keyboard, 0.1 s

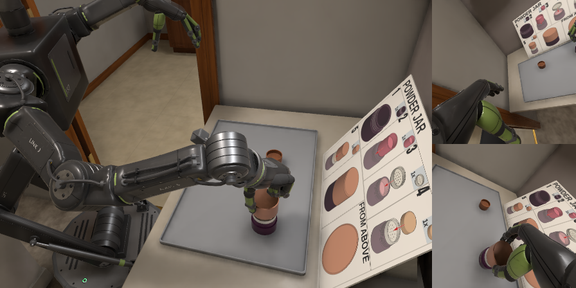R 65 529 456, 0 100 0, 76 0 65, 51, tips 16 13 125, 24 78 125, 6 79 125, -10 42 56, -22 41 51. L -136 343 859, 0 100 0, -100 0 -9, 96, tips 15 12 123, 21 -106 124, 4 -106 125, -13 -107 122, -28 -104 102. Camera 624, -5 63 77, 100 7 0

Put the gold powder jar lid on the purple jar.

R> f3 w1 x15
